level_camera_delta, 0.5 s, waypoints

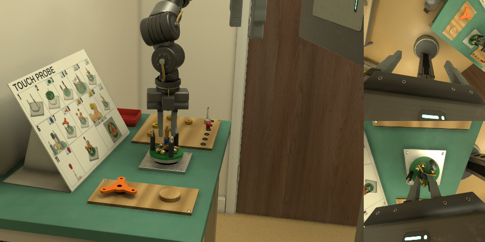R -27 507 1296, 0 100 0, 100 0 8, 23. L 114 140 875, 0 100 0, -18 0 98, 110. Camera 592, 1 34 94, 100 -3 0

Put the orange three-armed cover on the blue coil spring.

R476461434500466499503 L501500500500500500500
